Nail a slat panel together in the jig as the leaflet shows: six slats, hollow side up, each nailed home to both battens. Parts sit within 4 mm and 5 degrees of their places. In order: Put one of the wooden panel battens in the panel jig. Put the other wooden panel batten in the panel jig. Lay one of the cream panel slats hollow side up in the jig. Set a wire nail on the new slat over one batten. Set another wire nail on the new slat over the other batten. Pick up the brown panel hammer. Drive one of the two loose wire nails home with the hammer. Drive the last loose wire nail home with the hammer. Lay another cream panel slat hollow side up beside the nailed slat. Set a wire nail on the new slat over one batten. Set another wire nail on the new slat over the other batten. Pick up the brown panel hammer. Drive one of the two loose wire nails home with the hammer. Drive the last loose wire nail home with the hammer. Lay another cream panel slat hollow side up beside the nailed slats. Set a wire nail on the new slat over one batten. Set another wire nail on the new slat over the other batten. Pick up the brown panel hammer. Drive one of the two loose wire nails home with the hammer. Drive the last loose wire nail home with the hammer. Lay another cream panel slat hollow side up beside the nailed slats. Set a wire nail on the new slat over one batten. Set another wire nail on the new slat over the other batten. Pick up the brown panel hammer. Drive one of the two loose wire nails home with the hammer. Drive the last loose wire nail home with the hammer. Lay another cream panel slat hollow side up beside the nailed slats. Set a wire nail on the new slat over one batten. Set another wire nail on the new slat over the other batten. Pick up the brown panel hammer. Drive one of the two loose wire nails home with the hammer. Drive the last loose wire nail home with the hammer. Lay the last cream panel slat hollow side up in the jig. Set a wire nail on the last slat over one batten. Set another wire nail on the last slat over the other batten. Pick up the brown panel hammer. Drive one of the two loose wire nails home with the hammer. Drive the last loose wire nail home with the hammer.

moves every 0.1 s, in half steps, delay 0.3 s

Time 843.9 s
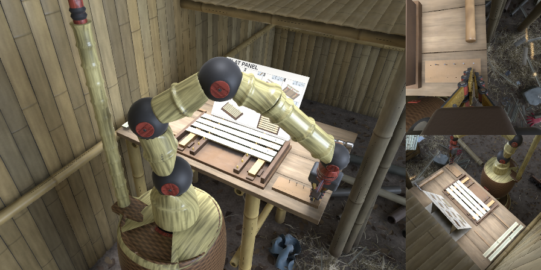C538 R601724449510594532584509446002e509597431

hold
hold
hold
R497496500500500500514
R497496500500500500505
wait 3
R499496499
hold
hold
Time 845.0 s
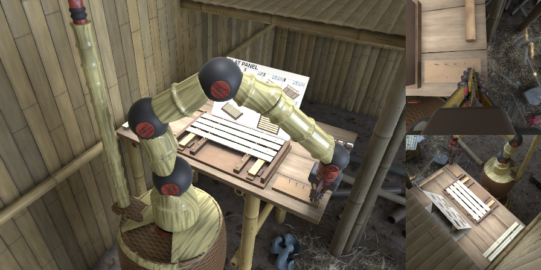C538 R600724449510594531584509446006e509597431

hold
hold
R497488500
R497482500
R497478500
R496480499
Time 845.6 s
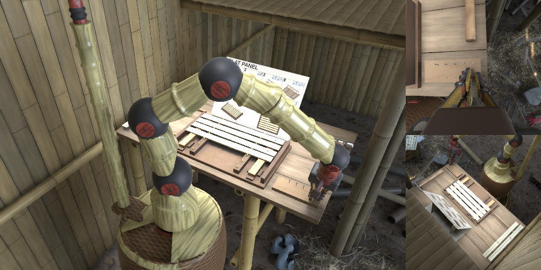C538 R601724449510594532584509446011e509597431

R499486499
hold
hold
hold
R497498500499500504500
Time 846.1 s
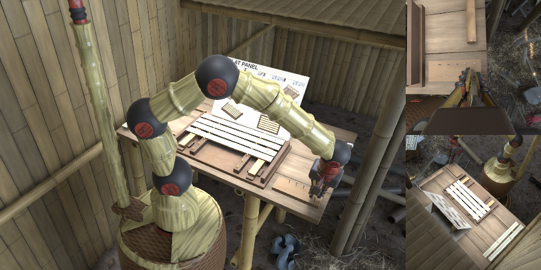C538 R600721449510594532584509446011e507596431

R497498500495498512500
R501500501493498520500
R503500500489496525500
R501502499489496525500
R499500499491498522500
